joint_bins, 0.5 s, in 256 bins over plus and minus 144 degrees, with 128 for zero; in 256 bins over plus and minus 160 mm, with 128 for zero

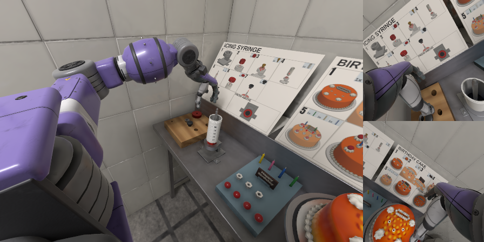R joints 140 33 -62 108 -100 111 -111, 477 -85 386, 0 0 -100, 100 0 0, 96, tips 15 -12 123, 21 106 124, 4 106 125, -13 107 122. L joints 125 87 -83 101 80 -66 21, 510 455 189, 0 -1 -100, -100 -9 0, 72, tips 15 -4 125, 24 -90 126, 6 -90 126, -10 -40 66. Torso joints 362. Base. Head 58 35. Camera 152 74 457, 43 69 -58, 85 -53 0

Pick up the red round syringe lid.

128 128 128 128 128 128 128 255 128 128 128 128 128 128 128 128 128 128 128 128 130 122 116 109 125 137 132 192 128 128 128 128 128 128 128 128 128 128 128 128 128 128 128 128 128 128
